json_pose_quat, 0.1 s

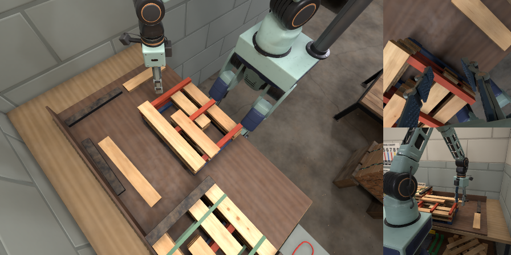R 435 -177 961, -1 1 -100, -59 -81 0, 59. Base. Camera 686 197 1535, -34 -25 -91, -73 68 8
{"arm": {"position": [0.435, -0.177, 0.961], "rotation": [0.002, -0.951, 0.311, 0.004], "gripper": 0.059}, "base": [0.000, 0.000, 0.000]}

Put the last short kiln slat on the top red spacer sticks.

{"arm": {"position": [0.430, -0.215, 0.951], "rotation": [0.002, -0.972, 0.235, 0.005]}}
